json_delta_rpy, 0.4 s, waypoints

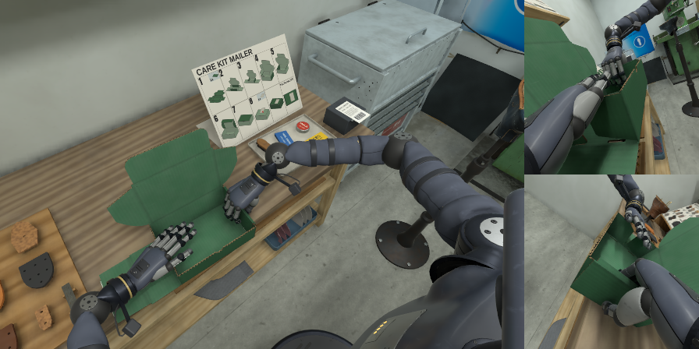R 537 -93 847, 3 16 -99, 11 98 16, 8, tips 15 36 123, 21 58 124, 4 59 123, -12 59 121, -27 60 109. L 540 113 838, -8 -61 -79, -26 78 -57, 29, tips 56 -104 74, 27 -143 97, 4 -153 102, -17 -145 98, -40 -123 85. Base. Camera 204 178 1578, 44 -46 -78, -69 -72 4

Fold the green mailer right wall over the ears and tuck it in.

{"right": {"position": {"x": -1.4, "y": 0.9, "z": -14.1}, "rotation": {"roll": 14.2, "pitch": -1.1, "yaw": -0.3}, "grip": 0.00, "thumb": {"thumb_x": 2.0, "thumb_y": 9.0, "thumb_z": -2.7}, "index": {"index_x": 0.0, "index_y": -2.5, "index_z": -1.0}, "middle": {"middle_x": 0.0, "middle_y": 0.5, "middle_z": 0.5}, "ring": {"ring_x": 0.0, "ring_y": -1.0, "ring_z": 0.0}, "little": {"little_x": 0.0, "little_y": 1.0, "little_z": 0.0}}, "left": {"position": {"x": 0.9, "y": 0.1, "z": -1.6}, "rotation": {"roll": 0.0, "pitch": 0.3, "yaw": 0.0}, "thumb": {"thumb_x": -0.7, "thumb_y": -0.2, "thumb_z": 0.0}, "index": {"index_x": 0.1, "index_y": 0.0, "index_z": 0.0}, "middle": {"middle_x": -0.1, "middle_y": -0.1, "middle_z": -0.1}, "ring": {"ring_x": -0.1, "ring_y": -0.1, "ring_z": -0.2}, "little": {"little_x": -0.2, "little_y": 0.5, "little_z": 0.5}}}
